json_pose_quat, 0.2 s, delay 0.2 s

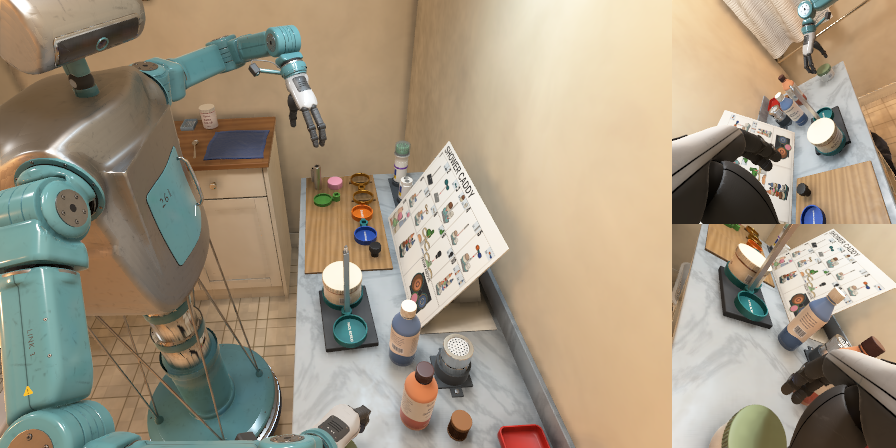R 444 -441 91, 0 1 -100, 65 76 1, 87, tips 15 -4 124, 21 97 125, 4 98 125. L 403 219 321, 0 0 -100, -50 87 0, 96, tips 15 17 120, 21 -111 121, 4 -111 122. Base. Camera 448 -691 787, 2 76 -65, 100 -5 -3
{"right": {"position": [0.444, -0.441, 0.091], "rotation": [0.000, 0.348, 0.938, 0.005], "gripper": 0.087, "thumb": [0.015, -0.004, 0.124], "index": [0.021, 0.097, 0.125], "middle": [0.004, 0.098, 0.125]}, "left": {"position": [0.403, 0.219, 0.321], "rotation": [0.000, 0.258, -0.966, 0.000], "gripper": 0.096, "thumb": [0.015, 0.017, 0.120], "index": [0.021, -0.111, 0.121], "middle": [0.004, -0.111, 0.122]}, "base": [0.000, 0.000, 0.000]}

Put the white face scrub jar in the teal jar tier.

{"right": {"position": [0.444, -0.440, 0.066], "rotation": [-0.001, 0.348, 0.938, -0.002], "gripper": 0.081, "thumb": [0.015, -0.001, 0.124], "index": [0.021, 0.094, 0.125], "middle": [0.004, 0.096, 0.125]}, "left": {"index": [0.021, -0.112, 0.121]}}
